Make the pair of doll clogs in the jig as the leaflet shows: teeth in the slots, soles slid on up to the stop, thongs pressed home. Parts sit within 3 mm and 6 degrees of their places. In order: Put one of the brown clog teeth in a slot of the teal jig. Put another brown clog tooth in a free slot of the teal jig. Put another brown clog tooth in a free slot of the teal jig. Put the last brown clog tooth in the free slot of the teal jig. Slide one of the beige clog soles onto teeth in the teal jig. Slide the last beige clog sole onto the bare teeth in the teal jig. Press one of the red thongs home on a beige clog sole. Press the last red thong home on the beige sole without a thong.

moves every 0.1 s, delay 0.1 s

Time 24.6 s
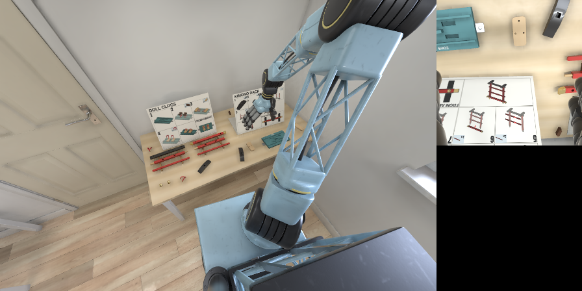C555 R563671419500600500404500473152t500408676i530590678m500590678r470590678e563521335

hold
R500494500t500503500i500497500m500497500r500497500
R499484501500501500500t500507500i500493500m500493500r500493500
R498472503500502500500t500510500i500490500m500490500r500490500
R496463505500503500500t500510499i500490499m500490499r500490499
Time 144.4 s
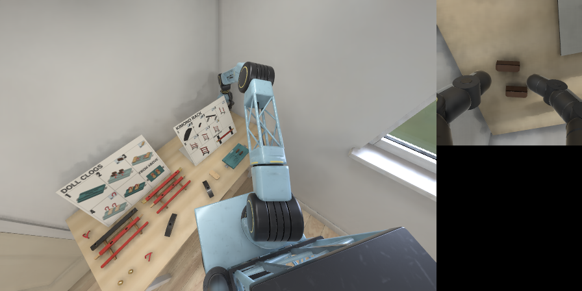C555 R513715493505600502413505450041t500467676i530625657m500531678r470625657e536590395

R502517498
R502516498
R501513499
R501510500
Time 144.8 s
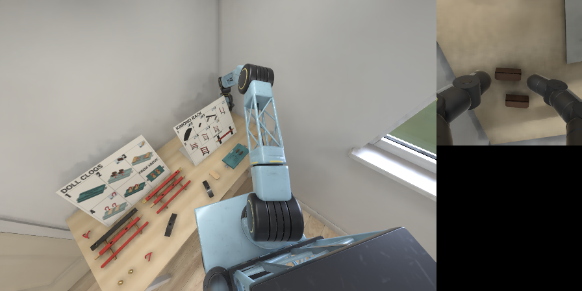C555 R514721493505600503414505450041t500467676i530625657m500531678r470625657e537592395

hold
hold
R500500500
hold
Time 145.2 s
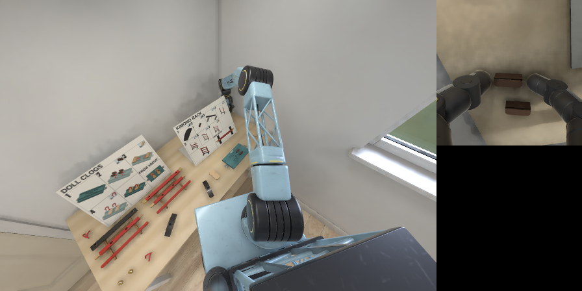C555 R515724493505600503414505450041t500467676i530625657m500531678r470625657e537593396

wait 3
Rt500502500m500498500
Rt500506500m500494500
Rt500509500m500491500
Rt500505500m500494500
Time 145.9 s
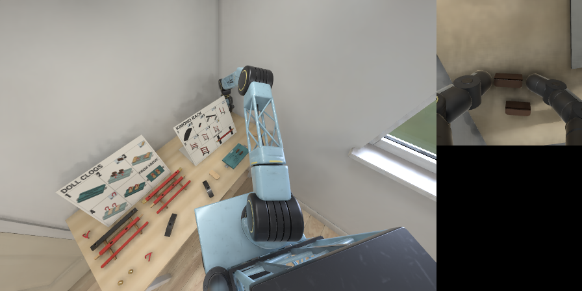C555 R515724493505600503414505450037t500469676i530625657m500529678r470625657e537594396

Rt500501499m500498499
Rt500503499i500498502m500494498r500499501
Rt500506498i500493506m500491497r500494505
Ri500493506r500492507
Ri500492506m500491497r500493506
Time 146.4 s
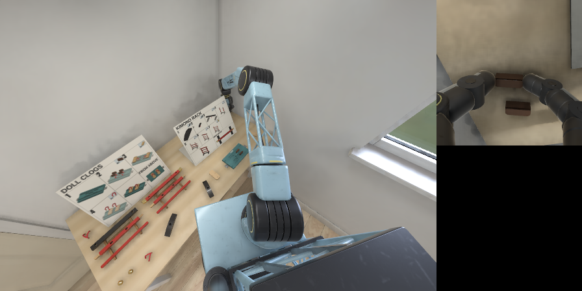C555 R515724493505600503414505450030t500472676i530622659m500525678r470623659e537594396

R500498501i500492506r500492506
R500496501i500492506r500493505
R499490500i500492505r500494504
R499484500i500492505r500494504
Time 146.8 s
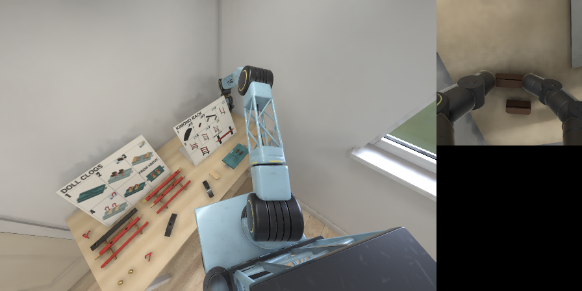C555 R515723493505600503414505450030t500472676i530612667m500525678r470612667e537593396

R498477502499501500500i500492504r500494504
R498473502i500492504r500494503
R496466502498502500500
R494459501i500495503r500497502
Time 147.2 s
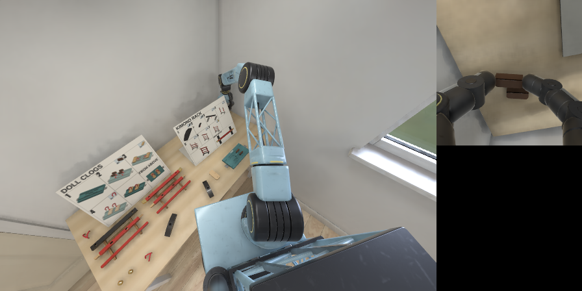C555 R514715493504600502413505450030t500472676i530602672m500525678r470605671e536589394

R493456500498502500500r500495503
R494455499
R495455498498501501500r500499500
R495455497498501501500r500499500
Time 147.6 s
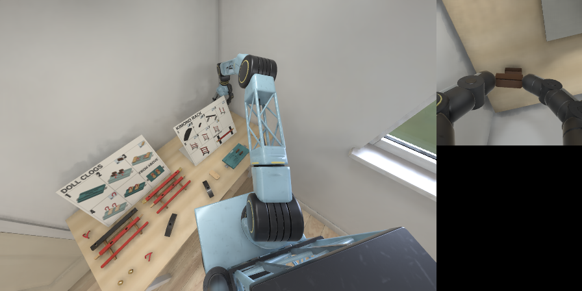C555 R511697494504600500412504453030t500472676i530598675m500525678r470600674e536581391

R495457495
R495457493499500501500r500497501
R497455490
R500454488499499501500
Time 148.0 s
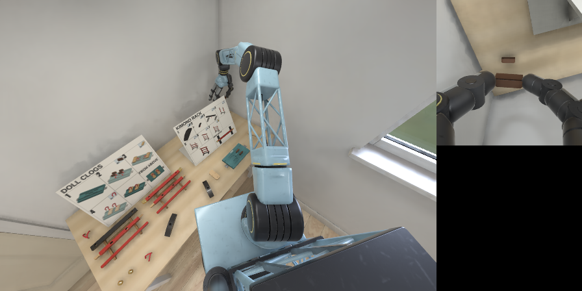C555 R509678492503600499412502453030t500472676i530597675m500525678r470598675e536571387

R501455484499498501500
R502459478499498502500
R504465472500497502500
R506472468500496501500
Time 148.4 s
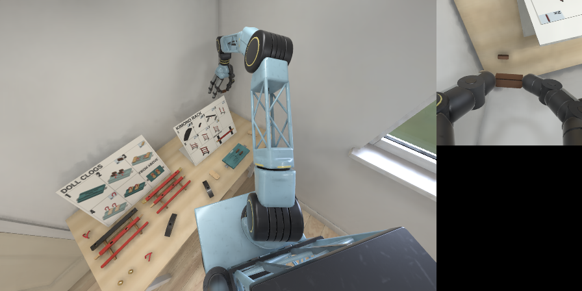C555 R509660485501600498413500451029t500472676i530597675m500525678r470597675e538558379

R507483464500495501500
R506494459499495501500
R508504454499495500500
R508510452500495500500
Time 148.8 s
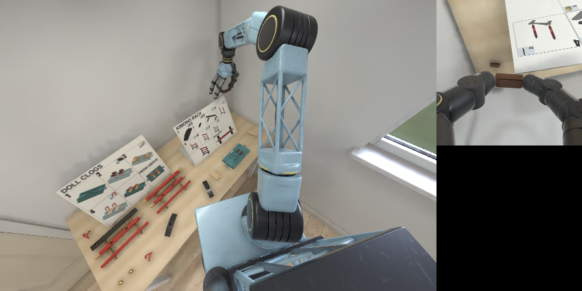C555 R512652470500600499416499445029t500472676i530597675m500525678r470597675e543543366

R508516455500495500500
R508520457499496500500
R508525456499496500500
R508529451500496499500
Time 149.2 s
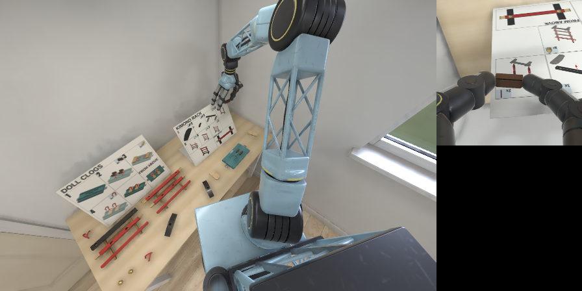C555 R515658451500600500420500440029t500472676i530597675m500525678r470597675e546532355

R510531448501495499500
R511534448500495499500
R510536449500496499500
R507537449500496499500
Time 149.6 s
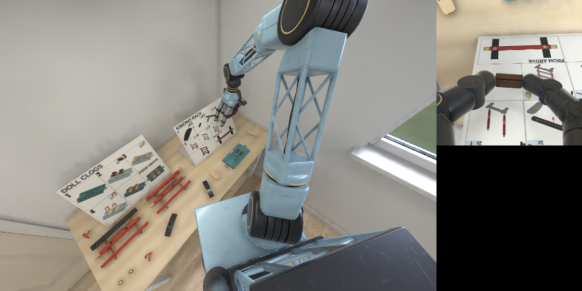C555 R519672430501600501424502435029t500472676i530597675m500525678r470597675e548527347

R506538448500496500500
R507540449500496499500
R508540449501496499500
R507539450501496499500
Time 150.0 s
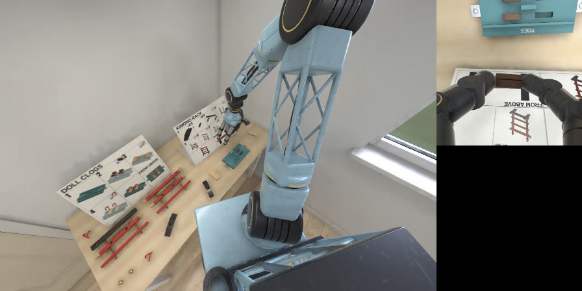C555 R522688408502600502428503430029t500472676i530597675m500525678r470597675e546525345

R509536455500496499500
R509535462500497499500
R506533470500498500500
R504529477500498500500
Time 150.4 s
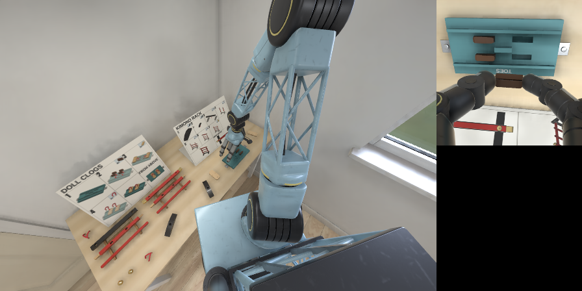C555 R526704390503600503432505427029t500472676i530597675m500525678r470597675e540527348

R504524485
R503520492500499499500
R502514497
R502508500
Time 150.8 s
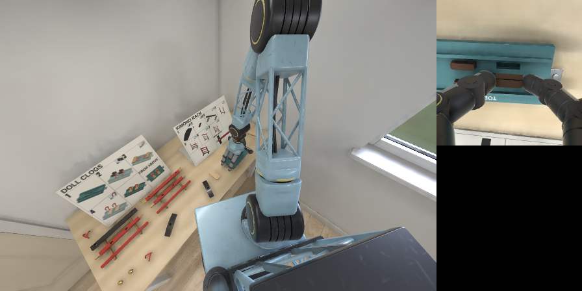C555 R528715383503600504434505425029t500472676i530597675m500525678r470597675e532533355

R502504500
hold
hold
hold
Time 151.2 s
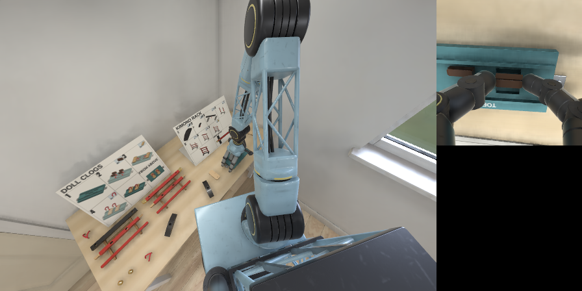C555 R528717382504600504434505425029t500472676i530597675m500525678r470597675e530535357

R501503500501500501500
R503506501501499501500
R503507501
R502505500
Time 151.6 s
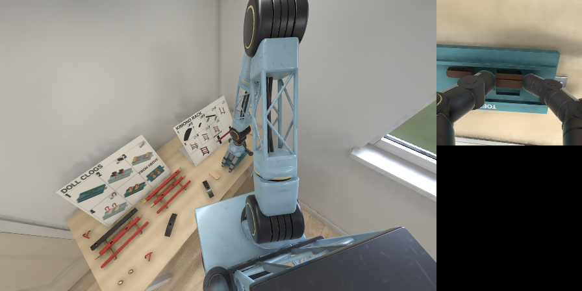C555 R529718383503600504434505425029t500472676i530597675m500525678r470597675e530536358

R500503500
R500501500
hold
hold
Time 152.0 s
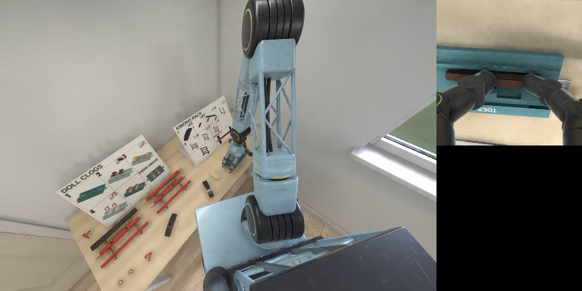C555 R529720383503600504435505425029t500472676i530597675m500525678r470597675e529537360

hold
R499500500500500501500
R498501499499499502500
R499502499
R500502499
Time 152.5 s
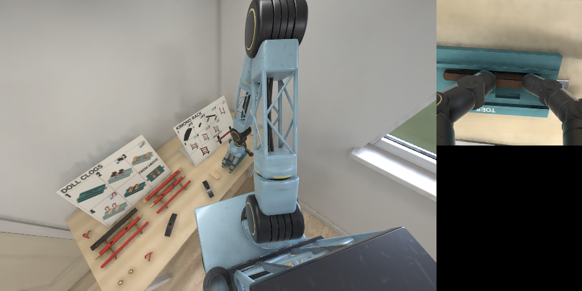C555 R529720382501600504435504424029t500472676i530597675m500525678r470597675e531537360

hold
R501501500
hold
hold
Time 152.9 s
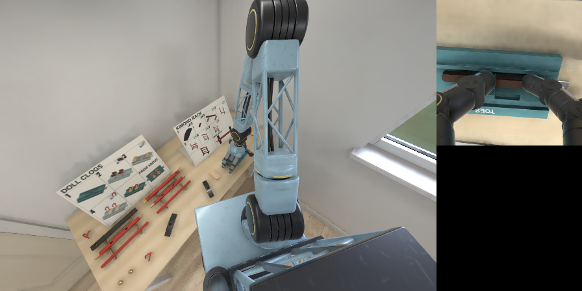C555 R529721382501600504435504424029t500472676i530597675m500525678r470597675e532538361

R500500500t500506498m500493498
hold
hold
hold
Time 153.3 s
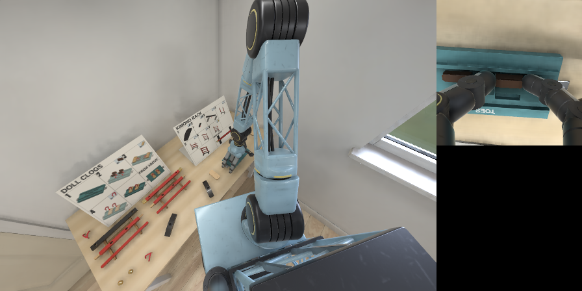C555 R529721382501600504435503424029t500472676i530597675m500525678r470597675e532538361

hold
hold
R500500499t500503499m500496499
Rt500501500m500499500
Rt500499500m500501500
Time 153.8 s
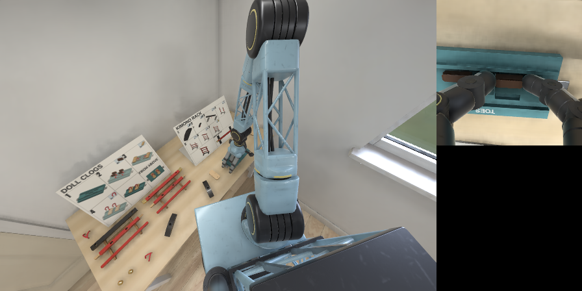C555 R529721382501600504435504424030t500472676i530597675m500525678r470597675e532538361

hold
Rt500499500m500501500
Rm500502500
Rt500496500m500505500
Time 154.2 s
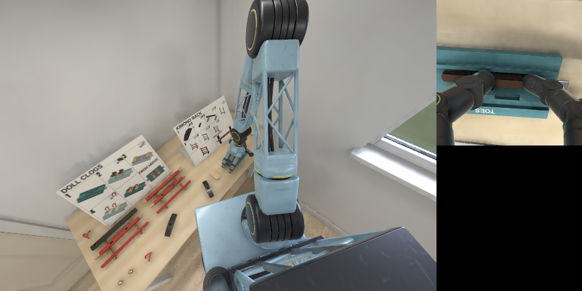C555 R529721382501600504435503424032t500470676i530597675m500526678r470597675e532538361

R500500500m500506500
Rm500506500
hold
hold
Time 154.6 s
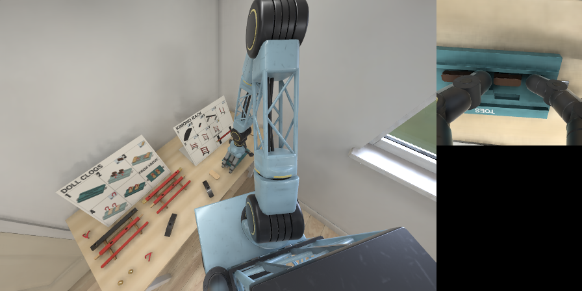C555 R529721382501600504435503424041t500467676i530597675m500531677r470597675e532538361

Rt500501500
Rm500501501
R499499499
R499497500
R500493501
R501487503i500509495m500499500r500509495
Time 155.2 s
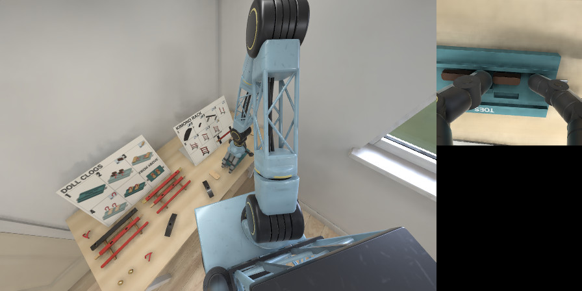C555 R529720382501600504435504424042t500467676i530597675m500532678r470597675e532537360

R499479504i500517490r500518489
R497471510500501500500t500499500i500516490r500520488
R495463520499502501500i500516489m500499500r500517489e527480474
R493459530498503501500i500512491r500510492e528483476
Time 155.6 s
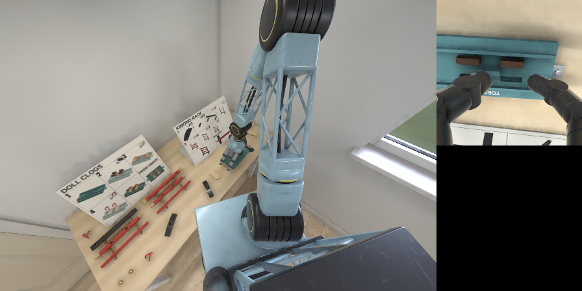C555 R528710386501600504434504425041t500467676i530613666m500532678r470616664e539531354

R490458539498503501500i500508493r500506495
R488458546498504501500
R487457551498504502500i500503497
R486458553498504502500
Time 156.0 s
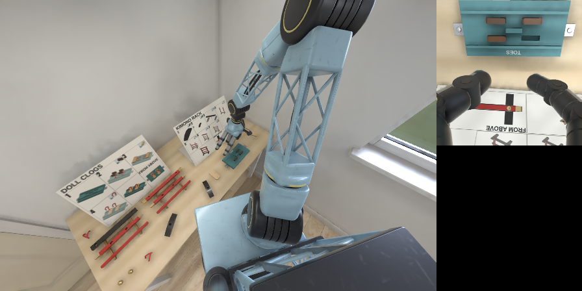C555 R523692402500600501431501428041t500467676i530620661m500531678r470625657e548525345

R486460552499504501500i500505496
R485462551499505501500i500505496
R486463553498505501500i500503497
R487464554498504502500
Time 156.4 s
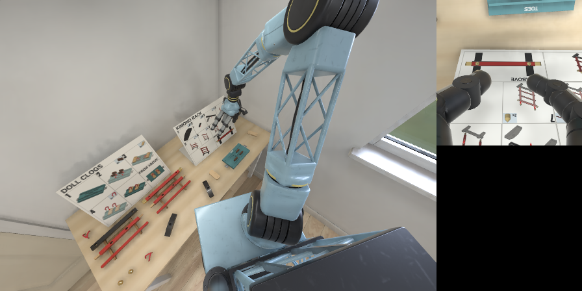C555 R518675424499600499426498432041t500467676i530624657m500531678r470624657e550526346

R486465553499504502500
R485466550499505501500i500503497
R484469549499504501500
R484475549499504501500
